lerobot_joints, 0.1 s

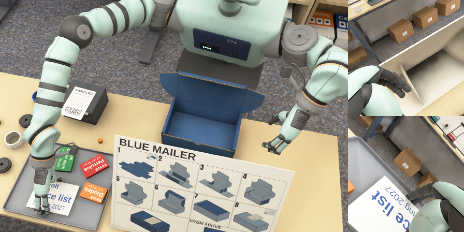R joints 122 55 -141 61 -36 23 166, 751 -321 795, 2 3 -100, 99 13 2, 81, tips 13 -10 103, 18 89 104, 4 89 105. L joints 92 85 -31 118 136 -110 110, 487 200 1034, -18 -39 -90, -97 -8 23, 47, tips 13 -9 104, 17 -69 106, 3 -69 105. Torso joints 106. Base. Camera 938 103 1717, -52 -17 -84, -33 94 2
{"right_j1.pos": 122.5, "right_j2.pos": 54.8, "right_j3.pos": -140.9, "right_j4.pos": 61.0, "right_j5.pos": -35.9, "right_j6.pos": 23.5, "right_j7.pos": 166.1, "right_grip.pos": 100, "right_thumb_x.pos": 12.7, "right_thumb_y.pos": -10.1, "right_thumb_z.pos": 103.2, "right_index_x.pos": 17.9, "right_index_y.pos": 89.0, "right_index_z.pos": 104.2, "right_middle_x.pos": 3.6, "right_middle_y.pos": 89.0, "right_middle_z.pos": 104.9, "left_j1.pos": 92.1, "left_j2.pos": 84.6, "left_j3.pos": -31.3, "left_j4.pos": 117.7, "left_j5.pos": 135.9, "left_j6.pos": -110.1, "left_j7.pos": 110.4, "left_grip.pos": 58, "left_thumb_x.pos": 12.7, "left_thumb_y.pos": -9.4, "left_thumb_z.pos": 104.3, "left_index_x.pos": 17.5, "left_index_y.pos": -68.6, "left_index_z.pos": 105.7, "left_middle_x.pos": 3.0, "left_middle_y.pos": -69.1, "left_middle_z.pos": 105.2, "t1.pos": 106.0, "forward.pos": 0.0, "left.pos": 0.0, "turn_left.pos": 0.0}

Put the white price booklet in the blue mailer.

{"right_j1.pos": 122.6, "right_j2.pos": 54.8, "right_j3.pos": -140.9, "right_j4.pos": 61.0, "right_j5.pos": -35.9, "right_j6.pos": 23.9, "right_j7.pos": 166.0, "right_grip.pos": 89, "right_thumb_x.pos": 12.7, "right_thumb_y.pos": -2.4, "right_thumb_z.pos": 105.2, "right_index_x.pos": 17.9, "right_index_y.pos": 84.3, "right_index_z.pos": 105.8, "right_middle_x.pos": 3.8, "right_middle_y.pos": 84.7, "right_middle_z.pos": 105.6, "left_j1.pos": 92.2, "left_j2.pos": 84.6, "left_j3.pos": -31.3, "left_j4.pos": 117.7, "left_j5.pos": 136.0, "left_j6.pos": -110.2, "left_j7.pos": 110.4, "left_grip.pos": 59, "left_thumb_x.pos": 12.4, "left_thumb_y.pos": -9.4, "left_thumb_z.pos": 104.0, "left_index_x.pos": 17.4, "left_index_y.pos": -68.8, "left_index_z.pos": 105.7, "left_middle_x.pos": 3.0, "left_middle_y.pos": -69.3, "left_middle_z.pos": 105.2, "t1.pos": 105.9, "forward.pos": 0.1, "left.pos": 0.0, "turn_left.pos": 0.0}
